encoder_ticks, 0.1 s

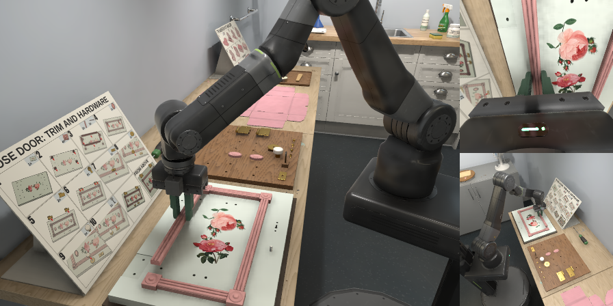R joints -56 52 73 0 55 125, 438 442 49, 0 0 -100, -94 -35 0, 19. Torso joints 501. Base. Camera -24 922 545, 51 -73 -46, -82 -57 0
1412,2642,2874,2046,2676,3475,19,501,0,0,2048

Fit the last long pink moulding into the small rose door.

1406,2651,2872,2050,2668,3479,0,501,0,0,2048
